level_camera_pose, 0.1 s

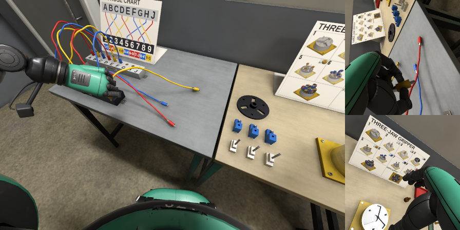R 519 51 127, 0 100 1, 58 -1 82, 96, tips 15 -12 123, 21 106 124, 4 106 125, -13 107 122, -28 104 102. L -203 319 313, 14 83 54, -97 1 24, 2, tips 18 -33 106, 19 -56 108, 7 -45 63, -10 -43 56, -22 -42 51. Base. Head 5 48. Camera 473, -1 82 58, 100 1 0
R630513282500600501558499582096t500500500i500500500m500500500r500500500l500500500 L449580328514583554403501524002t500500500i500500500m500500500r500500500l500500500 B500500500 E500500

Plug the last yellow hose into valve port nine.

L444582335508574566401500512000t502482487i505521484m500500501r500501500
